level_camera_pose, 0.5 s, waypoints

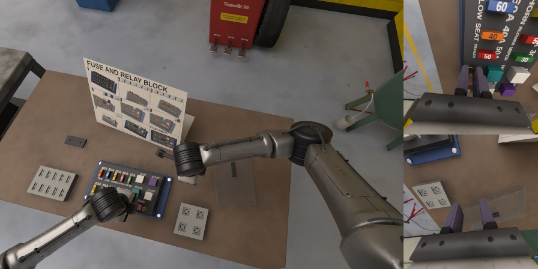R -34 657 119, 0 100 0, 22 0 98, 35. L -261 741 12, 0 100 0, 31 0 95, 13. Base. Head -11 69. Camera 1661, 0 93 36, 100 0 0
R491664280500600500522500598035 L435685253500600500531500595013 B500500500 E500500

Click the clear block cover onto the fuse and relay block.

L435685253500600500559500581000
